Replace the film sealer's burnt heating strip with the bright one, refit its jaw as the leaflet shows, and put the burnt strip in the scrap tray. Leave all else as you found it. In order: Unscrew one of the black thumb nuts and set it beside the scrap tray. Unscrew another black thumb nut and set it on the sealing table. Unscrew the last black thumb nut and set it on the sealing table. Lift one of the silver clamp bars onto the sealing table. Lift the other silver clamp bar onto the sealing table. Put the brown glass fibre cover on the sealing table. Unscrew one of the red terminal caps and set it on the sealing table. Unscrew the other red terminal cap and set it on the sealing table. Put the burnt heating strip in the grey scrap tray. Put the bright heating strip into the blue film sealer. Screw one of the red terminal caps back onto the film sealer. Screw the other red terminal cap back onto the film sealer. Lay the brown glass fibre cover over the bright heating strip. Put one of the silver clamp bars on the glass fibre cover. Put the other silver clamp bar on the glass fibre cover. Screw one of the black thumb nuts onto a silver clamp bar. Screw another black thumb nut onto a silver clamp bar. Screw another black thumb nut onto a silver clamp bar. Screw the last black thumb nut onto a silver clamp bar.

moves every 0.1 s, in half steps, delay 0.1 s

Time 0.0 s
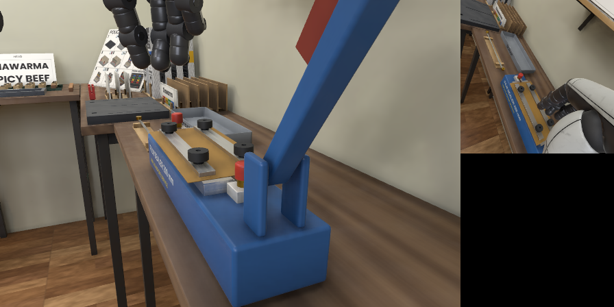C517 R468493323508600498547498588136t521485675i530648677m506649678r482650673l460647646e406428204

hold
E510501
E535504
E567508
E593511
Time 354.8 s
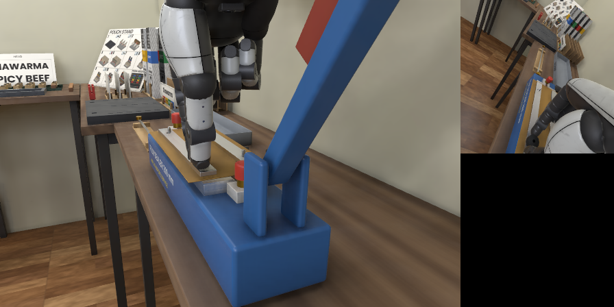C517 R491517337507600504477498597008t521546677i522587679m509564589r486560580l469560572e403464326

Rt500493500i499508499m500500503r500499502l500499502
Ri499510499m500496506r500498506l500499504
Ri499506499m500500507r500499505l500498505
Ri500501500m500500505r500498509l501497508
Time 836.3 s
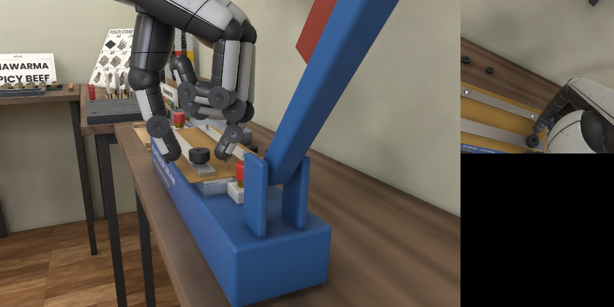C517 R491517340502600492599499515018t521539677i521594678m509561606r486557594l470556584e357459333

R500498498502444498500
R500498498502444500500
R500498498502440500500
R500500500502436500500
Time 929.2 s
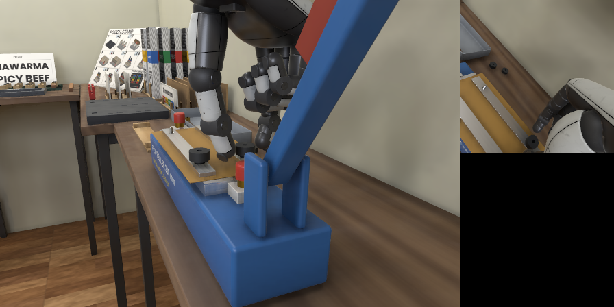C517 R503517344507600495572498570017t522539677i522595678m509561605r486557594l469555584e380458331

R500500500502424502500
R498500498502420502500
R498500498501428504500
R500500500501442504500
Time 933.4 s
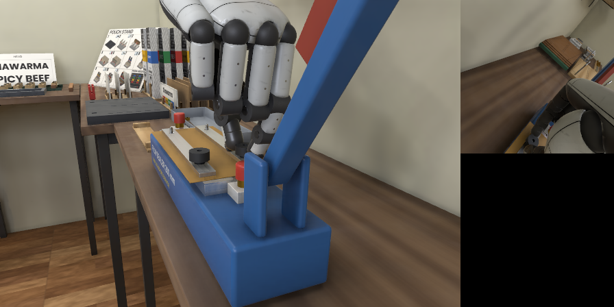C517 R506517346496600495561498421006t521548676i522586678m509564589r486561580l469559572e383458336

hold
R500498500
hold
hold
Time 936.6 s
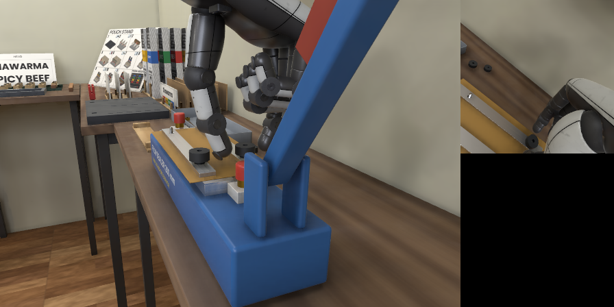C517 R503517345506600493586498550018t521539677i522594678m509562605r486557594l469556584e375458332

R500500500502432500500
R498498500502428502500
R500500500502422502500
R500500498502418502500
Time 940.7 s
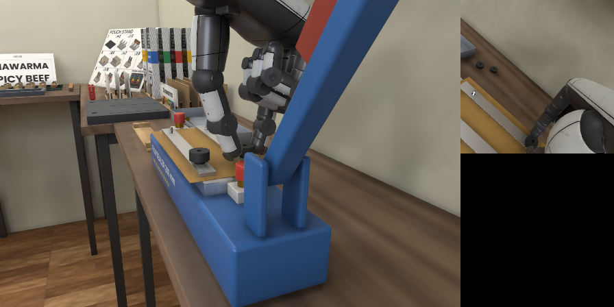C517 R504517344505600495587498549006t519547677i522583680m509564589r486560580l469560572e378458332

R496498501498542500500
R496498501498540500500
R498498502498540500500
R498498502500542500500
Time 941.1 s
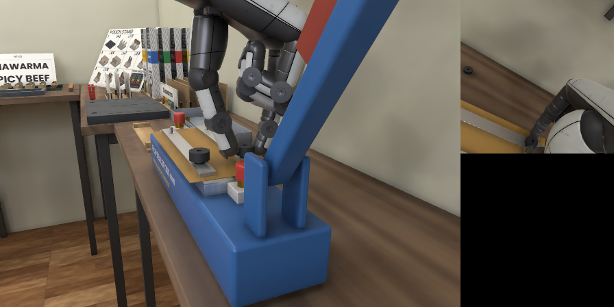C517 R504517345503600493598499521006t520547677i522583680m509564589r486560580l469560572e372458332

R498498502500542500500
R498496502498540500500
R498496502498540500500
R498498502498542500500
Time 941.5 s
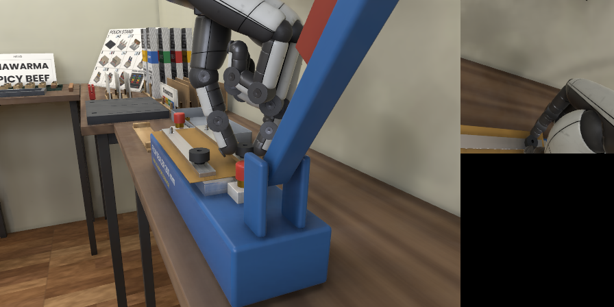C517 R505517345501600493600499490006t520546677i522583680m509564589r486560580l469560572e370458332

R498498502498542500500
R497498504498542500500
R497498504498540500500
R497498504500542502500t508517495i503480493
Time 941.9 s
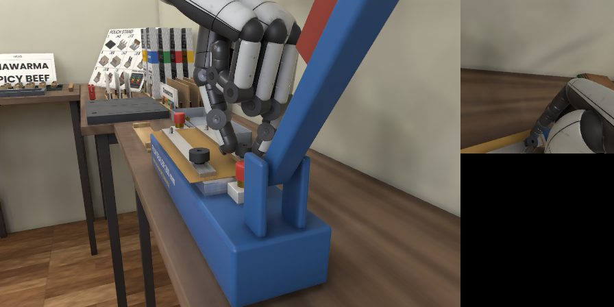C517 R505517346499600493592498460006t519547677i522583680m509564589r486560580l469560572e371458332

R498498502500542502500
R498498502500542502500
R497498504500542502500
R498498502498540502500
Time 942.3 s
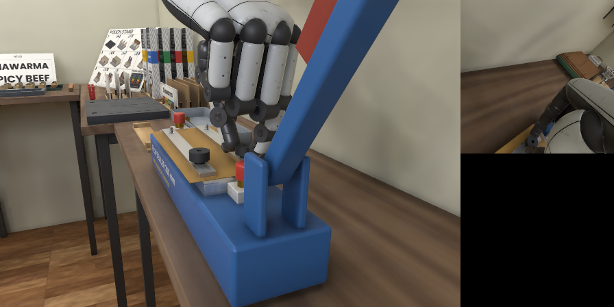C517 R506517346497600494578498437006t520547676i522583680m509564589r486560580l469560572e377458334

R497500504498540502500
R498500502500538502500
R498498502500532502500t509517495
R498498502500520502500
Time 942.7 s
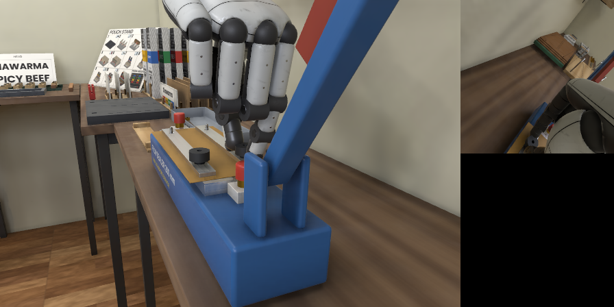C517 R506517345496600494554498416006t519546677i522583679m509564589r486560580l469560572e384459336

R498500502500510502500
hold
R498498500500498500500
Rt510518495i503481494
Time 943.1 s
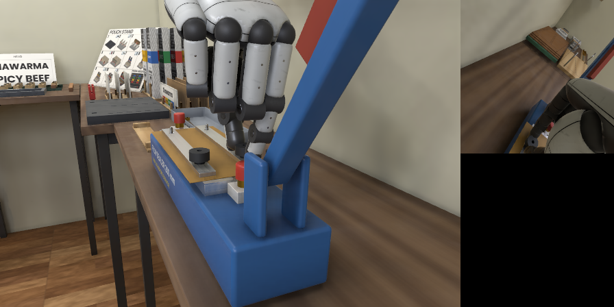C517 R506517345495600494549497413006t520546677i522583679m509564589r486560580l469560572e387459338

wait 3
Rt505510498i501489497
Rt500501500i500499500
Rt500499500i500501500
Rt501499500i500501500
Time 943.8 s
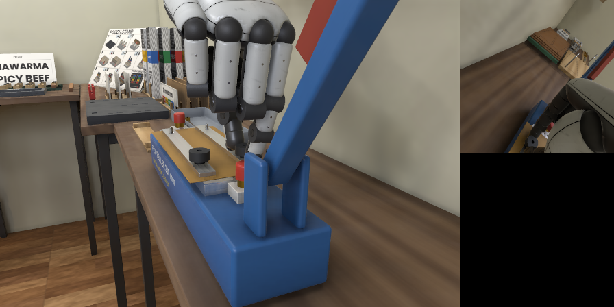C517 R506517346495600494550497414008t519545677i522584680m509564589r486560580l469560572e386459337

Rt501498499i500501499
Rt501497500i500502500
Rt501493500i499510499m500500503r500498503l500499502
Rt501491500i499514498m500498509r500499505l500499505
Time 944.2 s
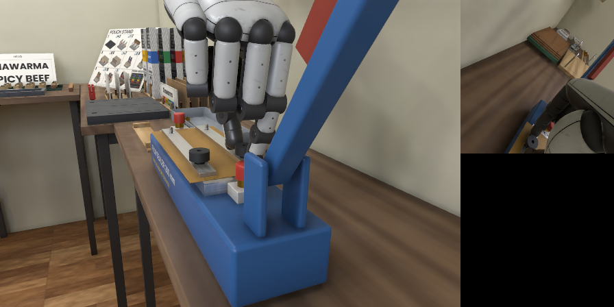C517 R506517346495600494550497413012t520542677i522586680m509564589r486560580l469559572e386459337

Rt501494500i499511498m500499506r500499505l500498504
Rt500499500i499502499m499499509r500498509l501497507
Rt500502500i500498500m499501505l501499505
Ri500497500m500500503r500499506l500501504
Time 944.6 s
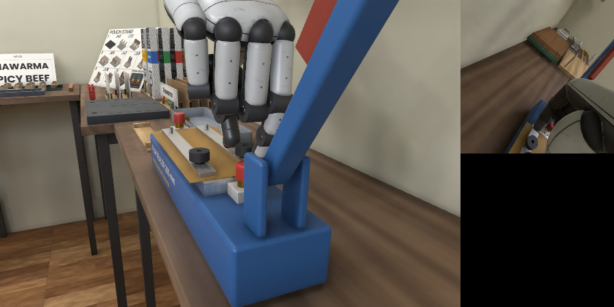C517 R506517346495600494550497413023t521536677i521598678m509562599r486557589l469556580e386459337

Rm500500503r500500503l500500502
Rt500501500i500498500m500500503l500499502
Rm500500503
Rm500500503l501499501
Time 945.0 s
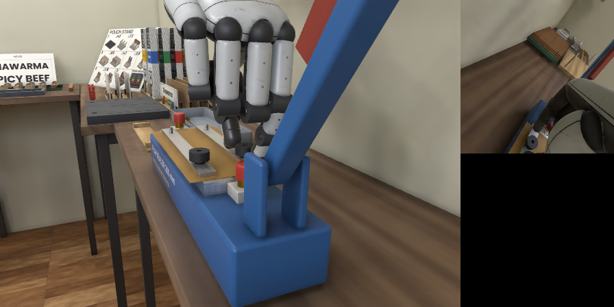C517 R506517346495600494550497413020t521538677i522596678m509562604r486557593l469556584e386459337

hold
Rl501500501
R500500498
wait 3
R498494500500498500500
R498488500500494500500
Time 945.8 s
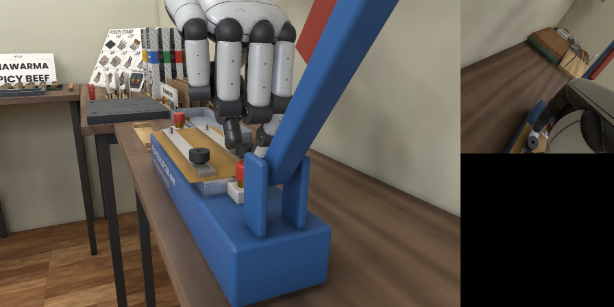C517 R507517345495600494550497413020t521538677i522595678m509562605r486557594l470556585e387459337

R500480500500488500500
R501474504502484500500
R501476516502478500500
R501484529500470500500
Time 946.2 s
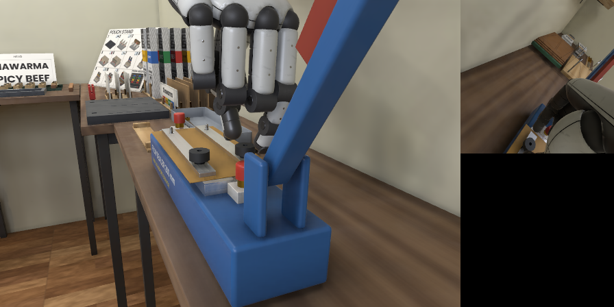C517 R507514346495600494557498418020t521538677i522595678m509562605r486557594l470556585e385459337

R499492536500464500500
R499496538500462500500
R499498538502462498500
R499500538502462498500
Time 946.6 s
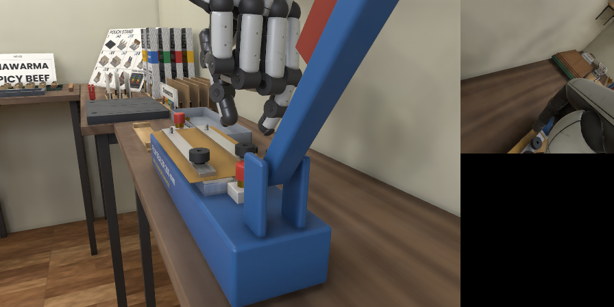C517 R506511353496600492576498435020t521538677i522595678m509562605r486557594l470556585e381458336

R499498538502462498500
R499500538502462498500
R499498538502460498500
R499496538502460498500
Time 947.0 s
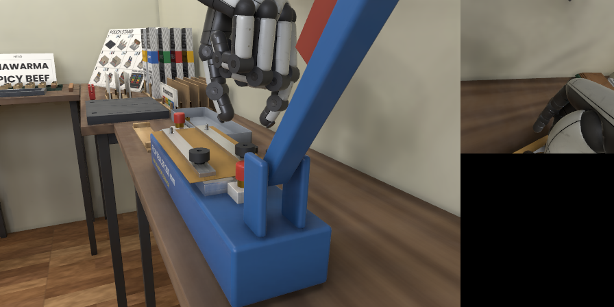C517 R506512361498600492590498455020t521538677i522595678m509562605r486557594l470556585e377458335

R501496539502462498500
R501498539502462498500
R501502537502466500500
R502504535502472500500
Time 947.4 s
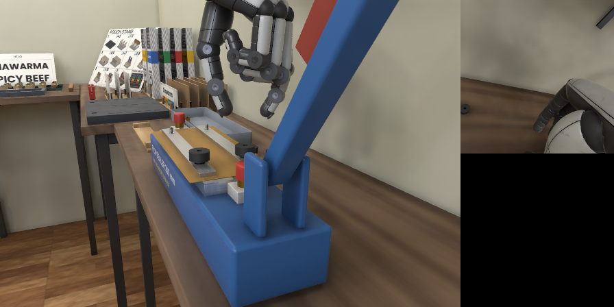C517 R505511370501600491599498487020t521538677i522595678m509562605r486557594l470556585e376458334

R504508535504478499500
R502510535504480499500
R502510535502482500500
R504508535502482500500
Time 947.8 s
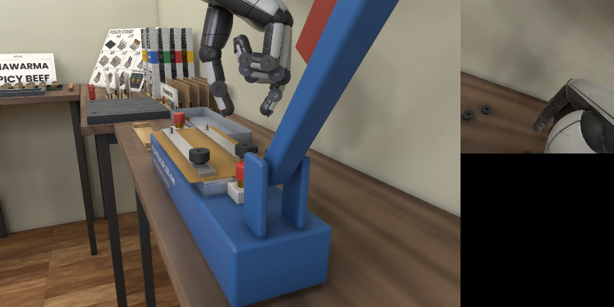C517 R506512377502600492600498504020t521538677i522595678m509562605r486557594l470556585e377458335

R505508538502482500500
R508508536502482498500
R508508534502482498500
R506508532502484500500
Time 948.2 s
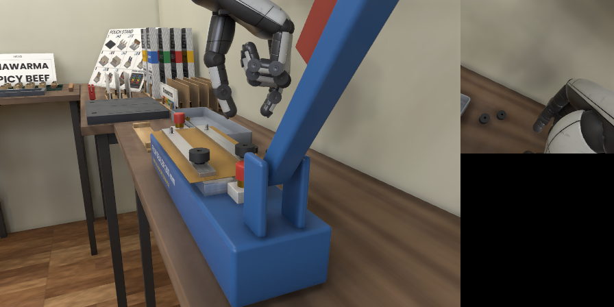C517 R507515386503600492598499520020t521538677i522595678m509562605r486557594l470556585e381458336

R507516530502486500500
R509524528502490498500
R510528524500492498500
R508528522500492500500
